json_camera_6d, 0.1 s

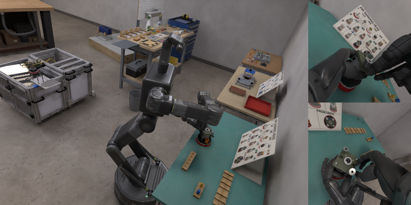R 335 177 1422, -13 81 57, 1 57 -82, 14, tips 15 34 124, 24 65 126, 6 60 125, -10 41 66, -21 39 60. L 374 229 1442, 11 65 -75, -98 -6 -19, 52, tips 16 -17 128, 27 -86 127, 3 -82 130, -13 -118 118, -30 -109 99. Base. Camera 1840, 14 -81 -56
{"right": {"position": [0.335, 0.177, 1.422], "rotation": [0.991, 0.106, 0.084, 0.008, 0.574, -0.818], "gripper": 0.014, "thumb": [0.015, 0.034, 0.124], "index": [0.024, 0.065, 0.126], "middle": [0.006, 0.060, 0.125], "ring": [-0.010, 0.041, 0.066], "little": [-0.021, 0.039, 0.060]}, "left": {"position": [0.374, 0.229, 1.442], "rotation": [0.167, -0.755, -0.634, -0.980, -0.056, -0.190], "gripper": 0.052, "thumb": [0.016, -0.017, 0.128], "index": [0.027, -0.086, 0.127], "middle": [0.003, -0.082, 0.130], "ring": [-0.013, -0.118, 0.118], "little": [-0.030, -0.109, 0.099]}, "base": [0.000, 0.000, 0.000]}

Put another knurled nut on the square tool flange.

{"right": {"position": [0.334, 0.179, 1.423], "rotation": [0.869, 0.376, -0.321, -0.474, 0.446, -0.759], "gripper": 0.016, "thumb": [0.015, 0.034, 0.124], "index": [0.025, 0.068, 0.127], "middle": [0.006, 0.060, 0.125], "ring": [-0.010, 0.041, 0.066], "little": [-0.021, 0.039, 0.060]}, "left": {"position": [0.374, 0.227, 1.444], "rotation": [0.157, -0.758, -0.633, -0.982, -0.049, -0.184], "gripper": 0.037, "thumb": [0.018, -0.049, 0.123], "index": [0.025, -0.067, 0.127], "middle": [0.003, -0.072, 0.129], "ring": [-0.014, -0.117, 0.118], "little": [-0.031, -0.110, 0.098]}, "base": [0.000, 0.000, 0.000]}
